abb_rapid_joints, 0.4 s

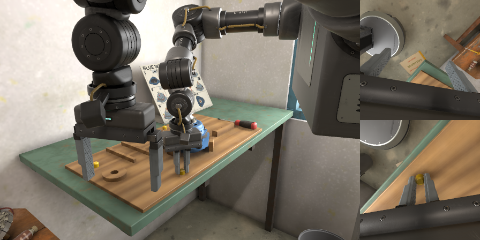R joints 91 7 -123 107 -58 -8 -117, 422 -85 29, 0 0 -100, 82 58 0, 17. L joints 112 41 -114 130 -72 7 86, 420 271 205, 0 0 -100, 100 1 0, 110. Torso joints 767. Base. Camera 217 611 430, 27 -91 -32, -96 -29 -1
T_ROB_R: MoveAbsJ [91.0,6.7,-123.3,107.4,-57.9,-8.2,-117.2], vmax, fine, tool0;
T_ROB_R: g_MoveTo 17.0;
T_ROB_L: MoveAbsJ [112.5,41.4,-114.3,129.6,-72.4,7.2,86.1], vmax, fine, tool0;
T_ROB_L: g_MoveTo 110.0;
Set_torso [766.7];
Set_base [0.0,0.0,0.0];

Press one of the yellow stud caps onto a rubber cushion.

T_ROB_R: MoveAbsJ [97.1,14.8,-122.6,117.9,-59.4,-7.6,-118.2], vmax, fine, tool0;
T_ROB_R: g_MoveTo 0.0;
T_ROB_L: MoveAbsJ [112.5,41.3,-114.3,129.6,-72.4,7.2,86.2], vmax, fine, tool0;
